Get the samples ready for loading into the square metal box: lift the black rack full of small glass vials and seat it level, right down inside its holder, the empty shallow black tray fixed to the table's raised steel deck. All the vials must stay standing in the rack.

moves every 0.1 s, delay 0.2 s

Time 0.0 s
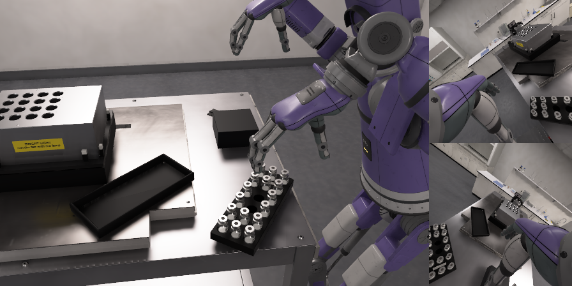C534 R527578468500600500401500486096t515488623i521606624m504606625r487607622e536558539 L532592381500600500599500514096t515512623i521394624m504394625r487393622e617574351

hold
Lt500501499i500498499
Lt500508497i500491496m500495498r500498499
Lt499515492i500485492m500486492r500491495
Lt501520487i500480486m500484489r500485490
Lt501516487i500482486m500485489r500483488
Lt500510491i500489489m500491492r500489492
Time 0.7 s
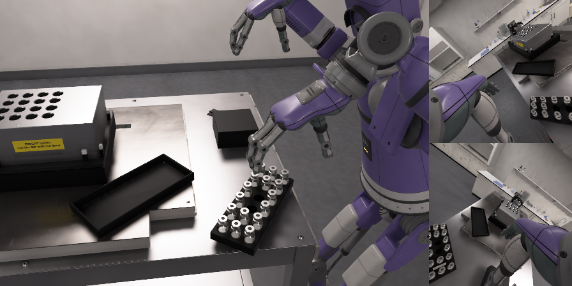C534 R527578468500600500401500486096t515488623i521606624m504606625r487607622e536558539 L532592381500600500599500514096t515520620i521388622m504388622r487390620e617574351

Lm500493494r500492494
Lt499501498r500495495
Lt500500499m500497498r500496496
hold
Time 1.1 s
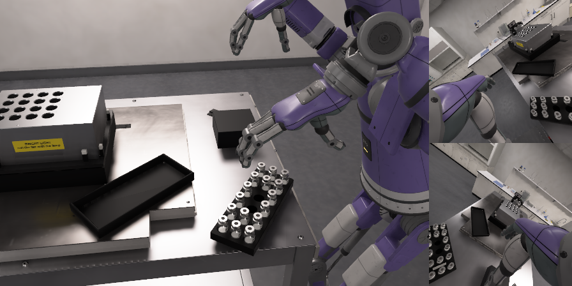C534 R527578468500600500401500486096t515488623i521606624m504606625r487607622e536558539 L532592381500600500599500514096t515536607i521370607m504371610r487372607e617574351

L501503498
L501507496501500500500e503508497
L502512494502500500500e505512496
L502516493503500500500e505516495
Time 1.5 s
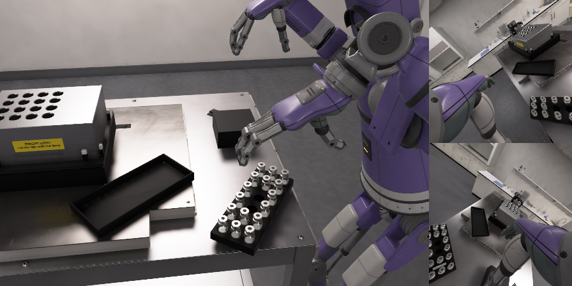C534 R527578468500600500401500486096t515488623i521606624m504606625r487607622e536558539 L532592381500600500599500514096t515536606i521370607m504370608r487369604e617574351

L501521494504500500500e504522493
L500525497505501500500e502526493
L498529501505503500500e501529493
L500500500500500500500e500500500
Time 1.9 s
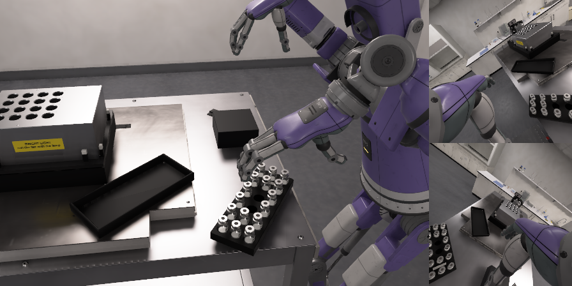C534 R527578468500600500401500486096t515488623i521606624m504606625r487607622e536558540 L533600378500600505599500514096t515536606i521370607m504370608r487369604e619584348

hold
hold
hold
hold
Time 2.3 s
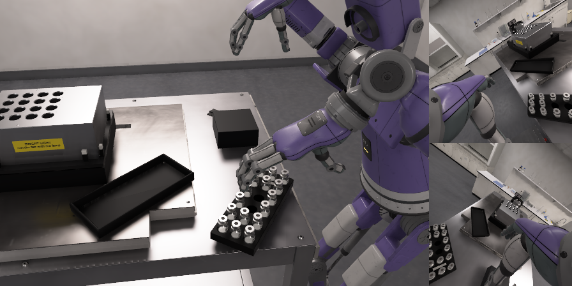C534 R527578468500600500401500486096t515488623i521606624m504606625r487607622e536557540 L533601378499600506599500513096t515536606i521370607m504370608r487369604e619584348

R499500500
R495502507e504499508
R489504513e508499519
R484506519e511500526
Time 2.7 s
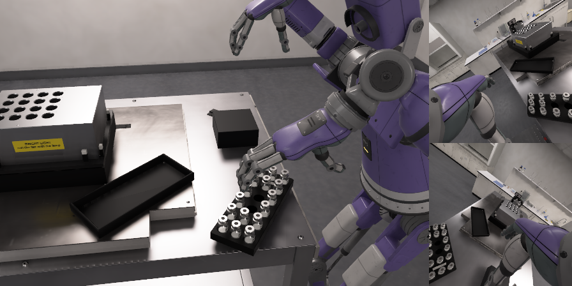C534 R527578468500600500401500486096t515488623i521606624m504606625r487607622e536558540 L532601378500600506599500513096t515536606i521370607m504370608r487369604e619584348

R481507521e509504525
R482506519e505508522
R485505515
R491504509
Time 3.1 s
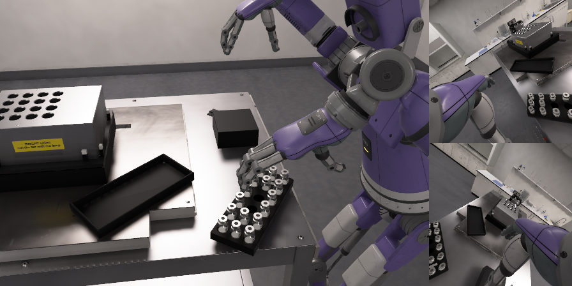C534 R521580475500600500401500486096t515488623i521606624m504606625r487607622e539558549 L533601378499600506599500513096t515536606i521370607m504370608r487369604e619584348

R497502503
hold
hold
hold
